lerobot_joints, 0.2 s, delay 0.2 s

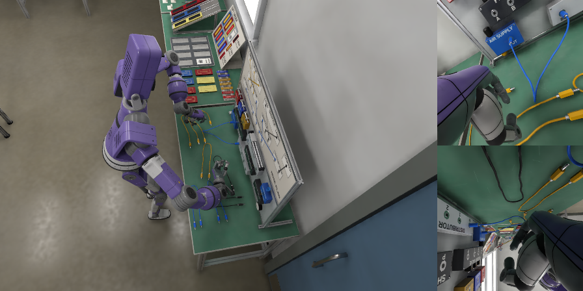R joints 70 54 -108 76 17 56 -107, 457 -151 146, 52 76 39, -32 60 -73, 6, tips 18 32 106, 18 62 107, 6 44 74, -10 41 66. L joints 78 52 -114 128 13 -79 113, 349 173 66, 1 -1 -100, -97 -25 0, 11, tips 18 -29 106, 18 -65 108, 6 -44 74, -10 -40 66. Torso joints 525. Base. Camera 153 -886 1576, 17 50 -85, 98 -19 8
{"right_j1.pos": 69.7, "right_j2.pos": 54.0, "right_j3.pos": -107.5, "right_j4.pos": 75.7, "right_j5.pos": 17.0, "right_j6.pos": 55.9, "right_j7.pos": -107.2, "right_grip.pos": 7, "right_thumb_x.pos": 17.7, "right_thumb_y.pos": 31.6, "right_thumb_z.pos": 106.2, "right_index_x.pos": 17.9, "right_index_y.pos": 62.2, "right_index_z.pos": 107.3, "right_middle_x.pos": 6.1, "right_middle_y.pos": 43.5, "right_middle_z.pos": 74.3, "right_ring_x.pos": -10.1, "right_ring_y.pos": 40.6, "right_ring_z.pos": 66.0, "left_j1.pos": 78.0, "left_j2.pos": 52.2, "left_j3.pos": -114.5, "left_j4.pos": 128.4, "left_j5.pos": 12.6, "left_j6.pos": -79.1, "left_j7.pos": 113.1, "left_grip.pos": 11, "left_thumb_x.pos": 17.8, "left_thumb_y.pos": -28.8, "left_thumb_z.pos": 106.1, "left_index_x.pos": 17.9, "left_index_y.pos": -65.1, "left_index_z.pos": 107.9, "left_middle_x.pos": 6.1, "left_middle_y.pos": -43.6, "left_middle_z.pos": 74.2, "left_ring_x.pos": -9.8, "left_ring_y.pos": -40.4, "left_ring_z.pos": 65.6, "t1.pos": 524.7, "forward.pos": 0.0, "left.pos": 0.0, "turn_left.pos": 0.0}

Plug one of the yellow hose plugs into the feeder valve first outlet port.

{"right_j1.pos": 69.7, "right_j2.pos": 53.9, "right_j3.pos": -107.5, "right_j4.pos": 75.6, "right_j5.pos": 17.0, "right_j6.pos": 56.0, "right_j7.pos": -107.2, "right_grip.pos": 7, "right_thumb_x.pos": 17.4, "right_thumb_y.pos": 30.9, "right_thumb_z.pos": 106.7, "right_index_x.pos": 18.5, "right_index_y.pos": 62.8, "right_index_z.pos": 107.7, "right_middle_x.pos": 6.1, "right_middle_y.pos": 43.8, "right_middle_z.pos": 74.9, "right_ring_x.pos": -10.1, "right_ring_y.pos": 40.8, "right_ring_z.pos": 66.2, "left_j1.pos": 72.3, "left_j2.pos": 43.3, "left_j3.pos": -117.8, "left_j4.pos": 122.5, "left_j5.pos": 0.5, "left_j6.pos": -72.1, "left_j7.pos": 116.6, "left_grip.pos": 12, "left_thumb_x.pos": 17.8, "left_thumb_y.pos": -28.7, "left_thumb_z.pos": 106.1, "left_index_x.pos": 17.9, "left_index_y.pos": -65.7, "left_index_z.pos": 107.9, "left_middle_x.pos": 6.1, "left_middle_y.pos": -43.4, "left_middle_z.pos": 74.0, "left_ring_x.pos": -9.8, "left_ring_y.pos": -40.4, "left_ring_z.pos": 65.7, "t1.pos": 524.8, "forward.pos": -0.1, "left.pos": 0.1, "turn_left.pos": 0.0}
